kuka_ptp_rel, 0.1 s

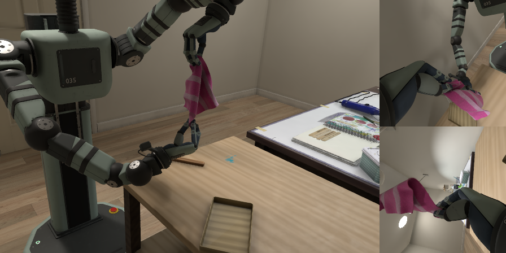R joints 59 2 86 46 -44 -43 38, 543 149 211, -36 62 69, 72 66 -21, 0, tips 12 31 105, 20 41 105, 4 42 106, -10 38 103. L joints 140 22 36 61 8 -87 -91, 532 151 387, -1 -1 -100, 16 99 -1, 0, tips 13 -29 105, 21 -39 105, 5 -43 106, -11 -38 102. Torso joints 664. Camera 1144 -387 544, -69 61 -39, 64 76 5

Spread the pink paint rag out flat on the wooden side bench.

R: PTP_REL {A1 3.21, A2 2.28, A3 -3.50, A4 3.34, A5 0.99, A6 2.62, A7 -1.35}
L: PTP_REL {A1 -0.12, A2 2.34, A3 0.49, A4 1.18, A5 1.01, A6 0.07, A7 1.36}
